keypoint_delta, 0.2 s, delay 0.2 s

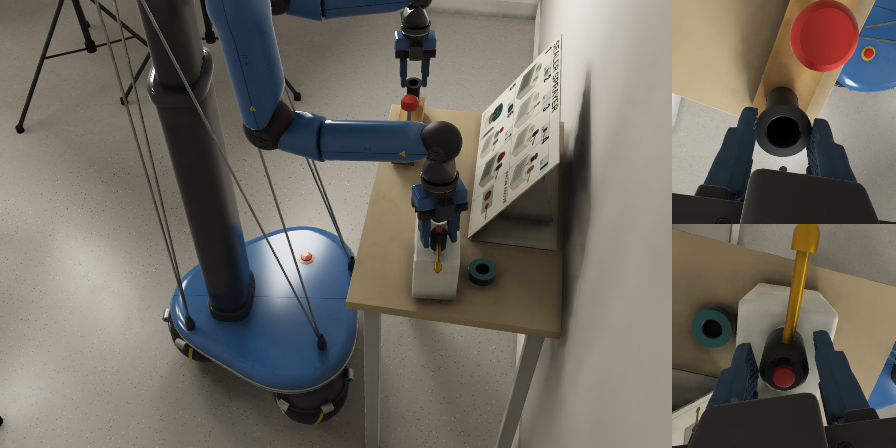R 157 1155 964, 4 99 -13, -98 0 -22, 44. L 146 1199 1497, 0 99 -14, -100 0 1, 40. Base. Camera 1326, -3 76 66, 100 4 0

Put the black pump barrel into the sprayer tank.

R500489500 L499489500540499499462499499 B500500500
